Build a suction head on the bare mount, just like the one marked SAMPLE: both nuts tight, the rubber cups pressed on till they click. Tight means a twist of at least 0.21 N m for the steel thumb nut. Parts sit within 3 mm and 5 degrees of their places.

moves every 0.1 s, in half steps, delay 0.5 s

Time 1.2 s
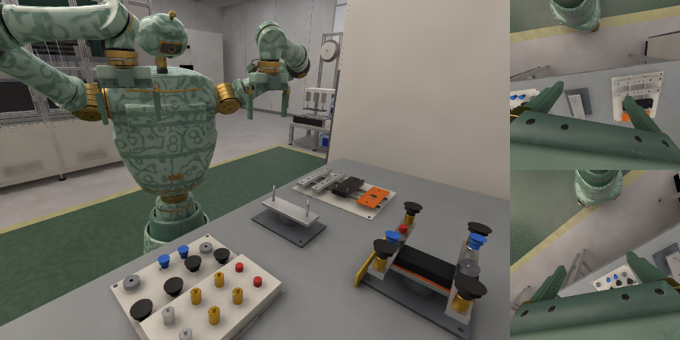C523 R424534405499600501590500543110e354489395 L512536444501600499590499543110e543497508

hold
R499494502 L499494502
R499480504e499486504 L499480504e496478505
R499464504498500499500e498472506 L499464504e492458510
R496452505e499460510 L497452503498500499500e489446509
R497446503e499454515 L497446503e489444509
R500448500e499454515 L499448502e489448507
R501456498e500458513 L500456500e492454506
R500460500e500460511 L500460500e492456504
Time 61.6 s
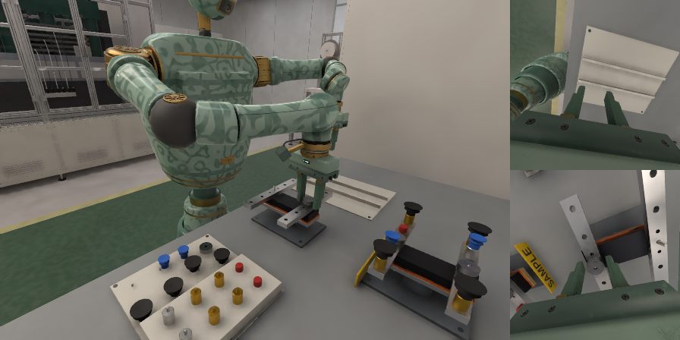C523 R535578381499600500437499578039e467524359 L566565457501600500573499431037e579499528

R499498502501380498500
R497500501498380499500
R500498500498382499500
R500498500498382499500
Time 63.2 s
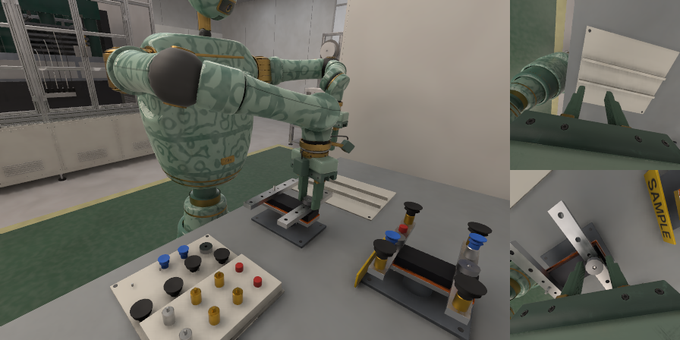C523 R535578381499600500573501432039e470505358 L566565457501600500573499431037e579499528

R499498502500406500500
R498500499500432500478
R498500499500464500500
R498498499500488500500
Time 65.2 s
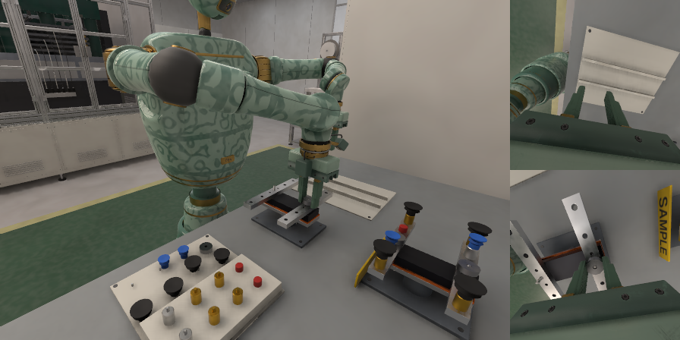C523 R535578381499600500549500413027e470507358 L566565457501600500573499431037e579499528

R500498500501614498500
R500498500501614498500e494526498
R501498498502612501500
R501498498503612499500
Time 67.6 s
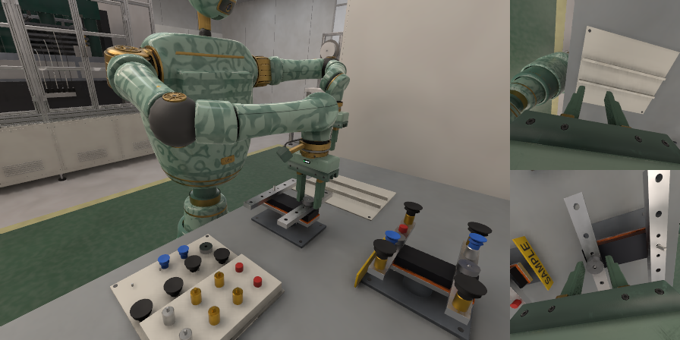C523 R535578381500600500420500560039e468521358 L566565457501600500573499431037e579499528

R500500500498380499500
R498500499498380499500
R498498499500382500500
R500498500500382500500
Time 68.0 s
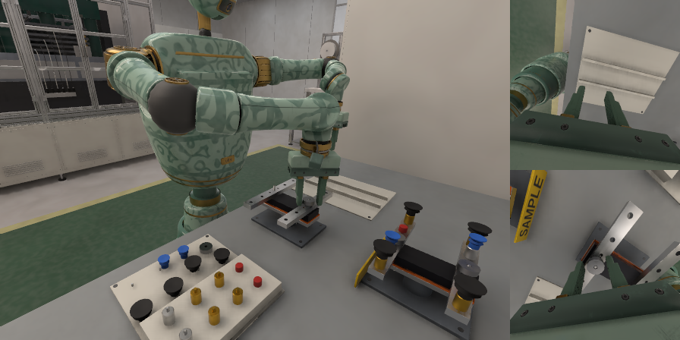C523 R535578381500600500403500475039e468515357 L566565457501600500573499431037e579499528

R499500502501382498500
R499498502501382498500
R498498499500382500500
R500498500498380499500
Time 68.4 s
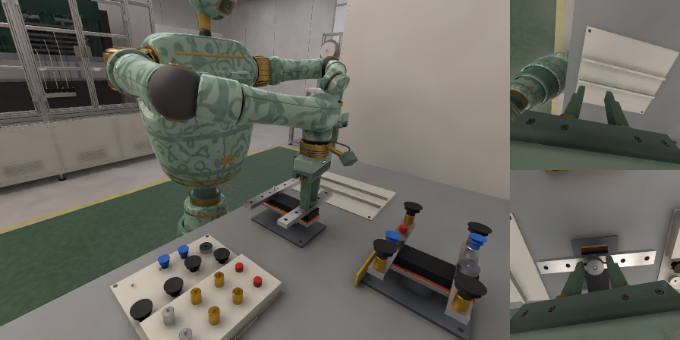C523 R535578381499600500470500405039e469510357 L566565457501600500573499431037e579499528

R500500500498382499500
R500498500500394500500
R497498501500412500500
R498498499500448500500
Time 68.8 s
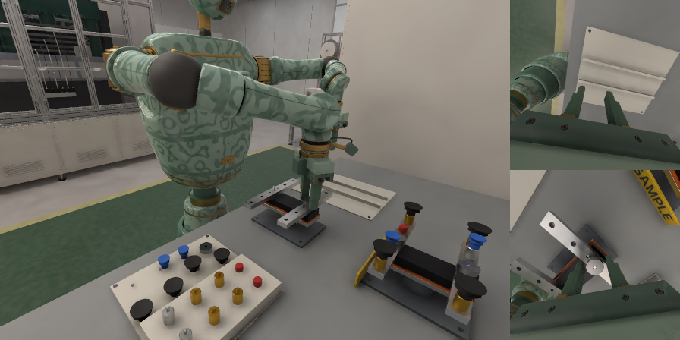C523 R535578381500600501546501411039e470505358 L566565457501600500573499431037e579499528

R500498500500482500478
hold
hold
hold
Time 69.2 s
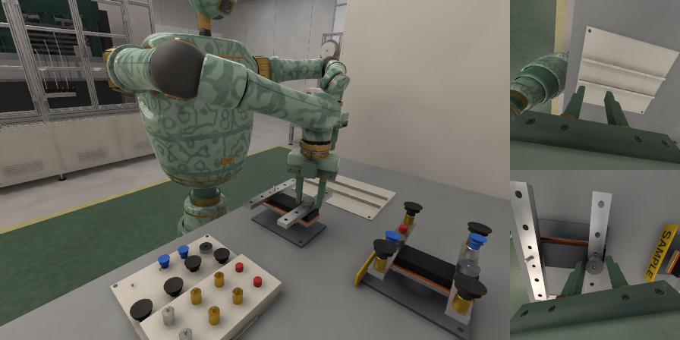C523 R535578381499600500597501474039e471502358 L566565457501600500573499431037e579499528

R500500500500508500500
R500500500500548500500e497514497
R499500502500592500500
R500500500500612500500
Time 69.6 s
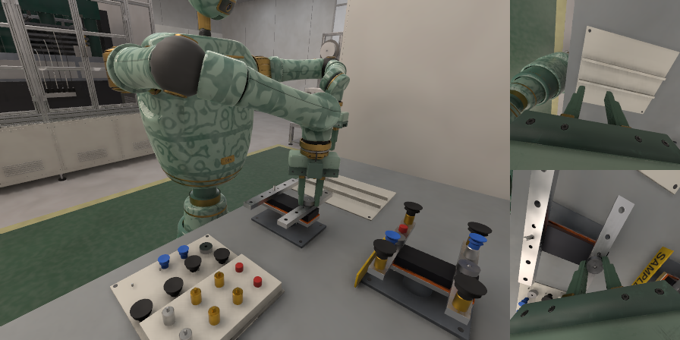C523 R535578381499600500599501489027e471502358 L566565457501600500573499431037e579499528

R500500500500616500500
R500500500502616501500
R502500501502616501500
R502500501502616501500
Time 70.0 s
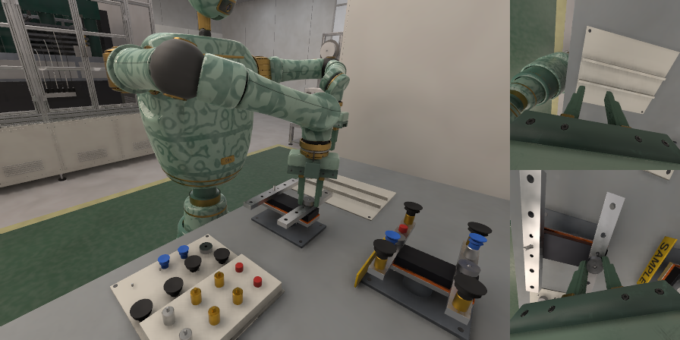C523 R535578381499600500590501456027e470504358 L566565457501600500573499431037e579499528

R502500501502616501500
R502500501503616499500
R502498501501616498500
R503498499502616501500
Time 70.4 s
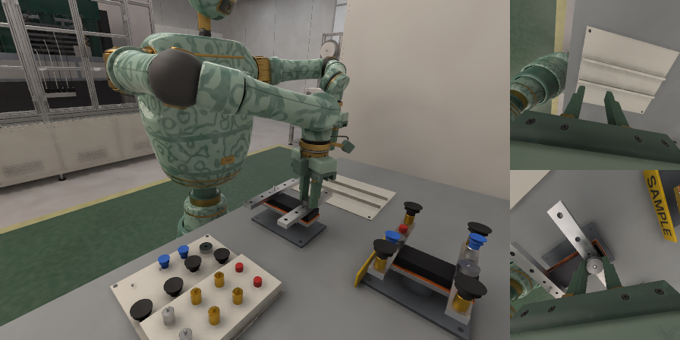C523 R535578381499600500513500401027e470507357 L566565457501600500573499431037e579499528

R501498498502614501500e494530500
R501498498501614498500
R501498498501616498500
R501498498500616500500
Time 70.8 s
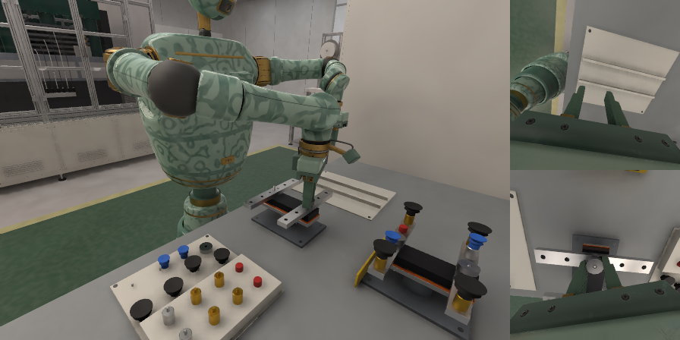C523 R535578382499600500440499420027e469511357 L566565457501600500573499431037e579499528

R501498498500616500500
R501498498500616500500
R501498498500608500500
R499498497500568500500
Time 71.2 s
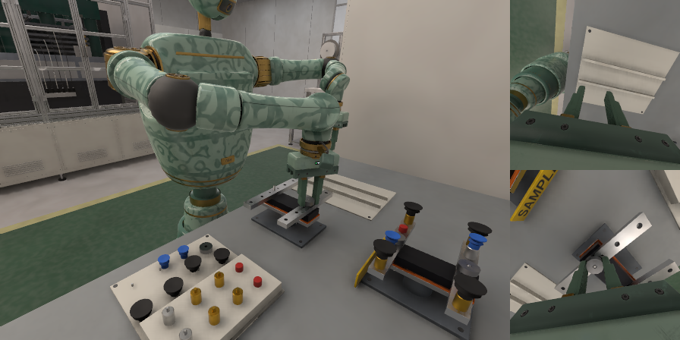C523 R535578382499600500400499504027e468517357 L566565457501600500573499431037e579499528

R498498499500524500500
hold
hold
R498498499500540500500
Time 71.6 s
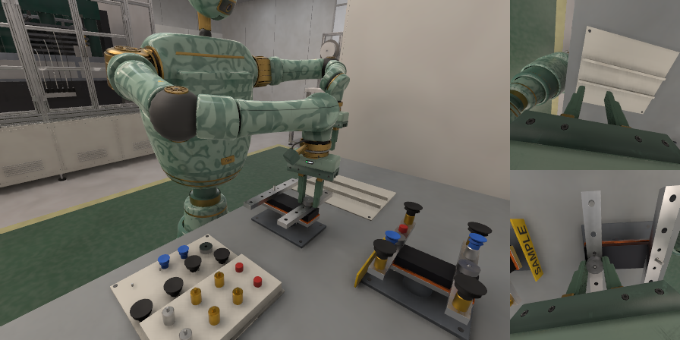C523 R535578382499600500429499571027e468522358 L566565457501600500573499431037e579499528

R498498499503574499500
R498498499503554499500
R498498499500518500500
R498498499500502500500
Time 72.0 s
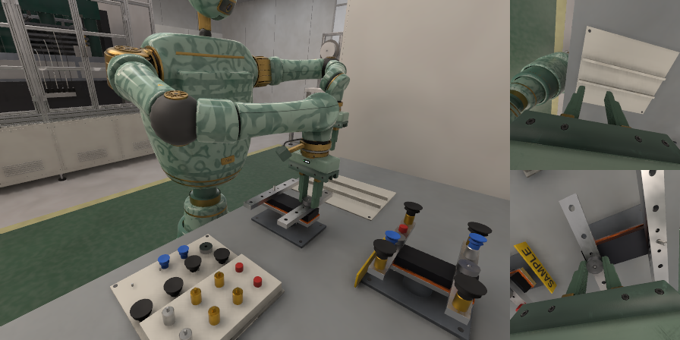C523 R535578382499600500438500578027e468523358 L566565457501600500573499431037e579499528

hold
R498498499500500500512
hold
hold
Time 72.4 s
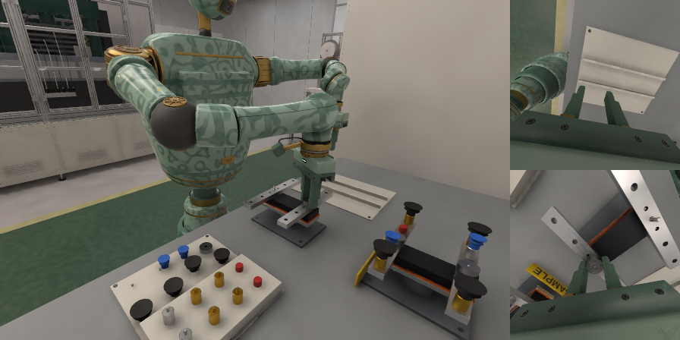C523 R535578381500600500469500595027e467525359 L566565457501600500573499431037e579499528

hold
R499500502500492500500
R499500502500450500500
R500498500500406500500
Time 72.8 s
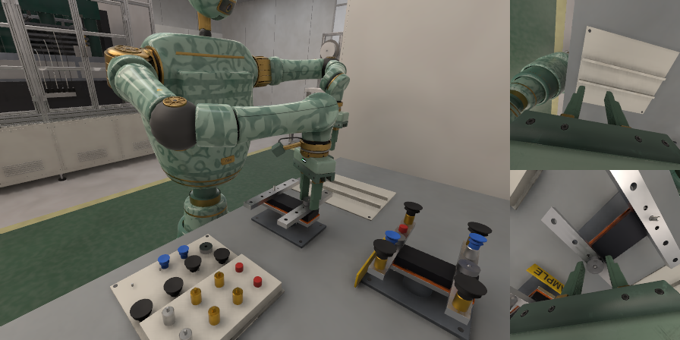C523 R535578381500600500469500595039e467525359 L566565457501600500573499431037e579499528

R500498500498398499500
R500498500498412499500
R498498499500448500500
R498500499500480500478
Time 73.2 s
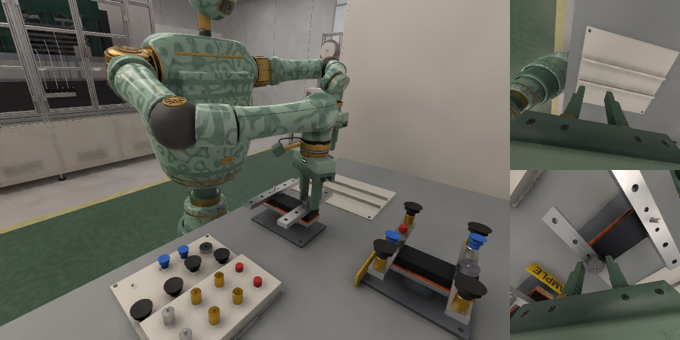C523 R535578381500600501455499589039e467524359 L566565457501600500573499431037e579499528

hold
R499498502
hold
R502498501500510500500
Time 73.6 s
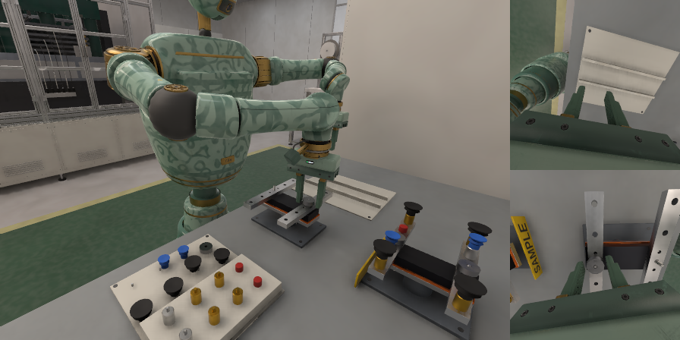C523 R535578381499600500411499546039e468520358 L566565457501600500573499431037e579499528

R502498501500550500500
R502498501500584500500
R502498501500564500500
hold
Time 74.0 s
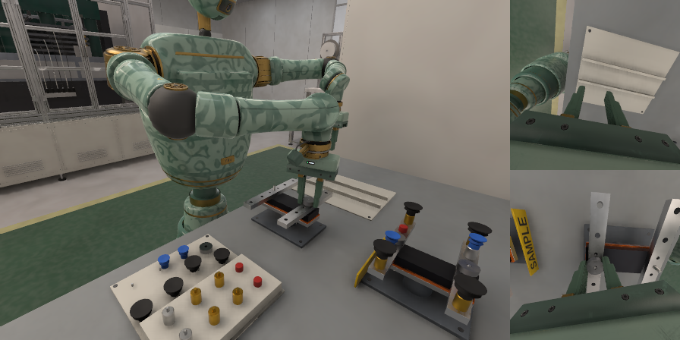C523 R535578381499600500411499545027e468519358 L566565457501600500573499431037e579499528

hold
hold
R502498501500540500500
R502498501500572500500e497524508
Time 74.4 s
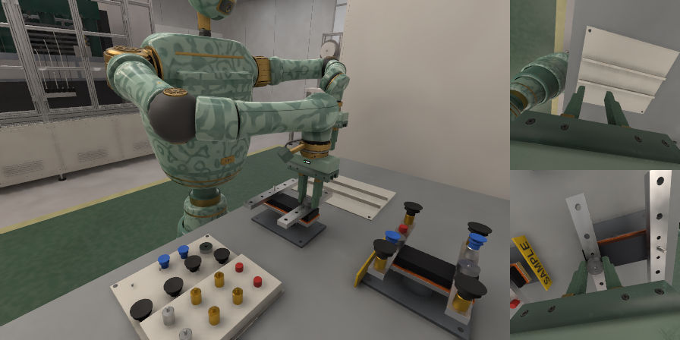C523 R535578381499600500437499577027e468522358 L566565457501600500573499431037e579499528

R502498501501554498500
hold
hold
hold
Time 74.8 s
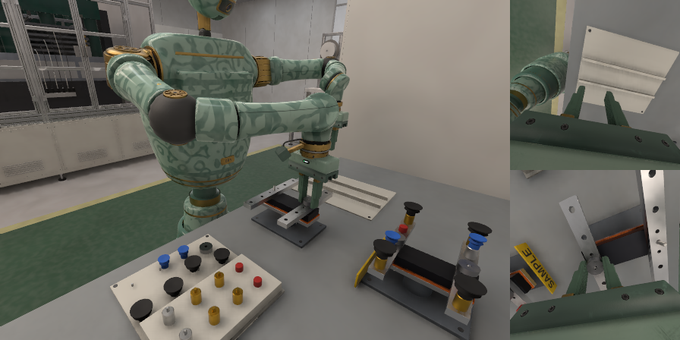C523 R535578381499600500454500589027e467523358 L566565457501600500573499431037e579499528

R502498501501502498512
hold
hold
R500498500500500500500
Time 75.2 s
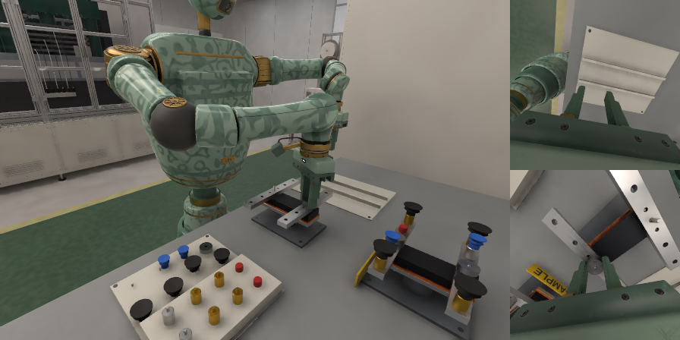C523 R535578381499600500468500595027e467526359 L566565457501600500573499431037e579499528

R498498499500472500500
R498500499500426500500
R497500501500400500500
R499500502500402500500
R500498500500428500500
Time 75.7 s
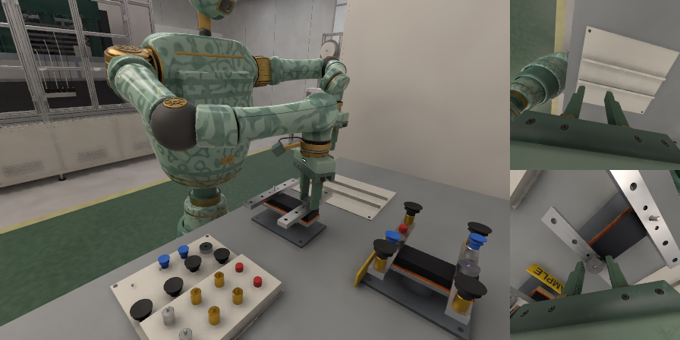C523 R535578381500600500469500595039e467526359 L566565457501600500573499431037e579499528

R500498500500466500500
R498500499500492500478
hold
R500498500
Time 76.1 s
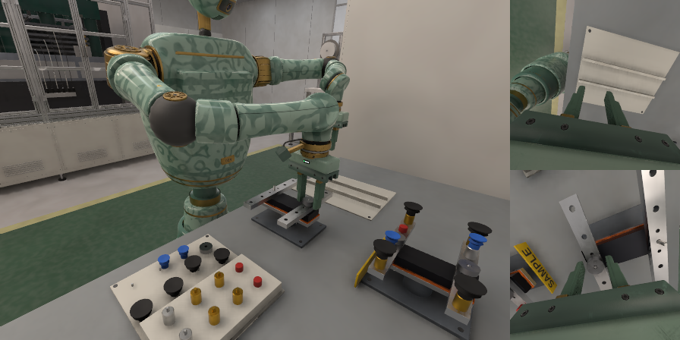C523 R535578381500600501424499565039e468521358 L566565457501600500573499431037e579499528

hold
R500498500498520499500
R500498500498556499500
R500498500500560500500
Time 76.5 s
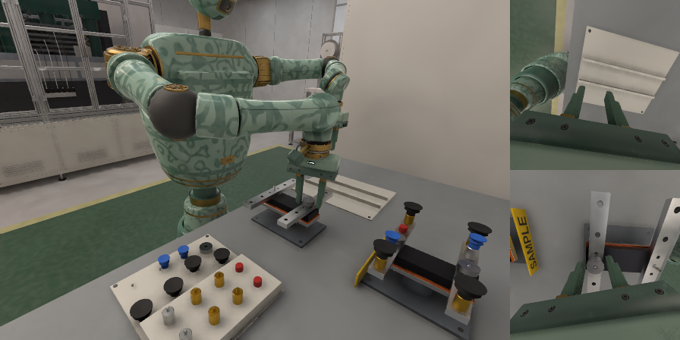C523 R535578381499600501411499545027e468520358 L566565457501600500573499431037e579499528

R500498500500532500500
hold
hold
R500498500500548500500
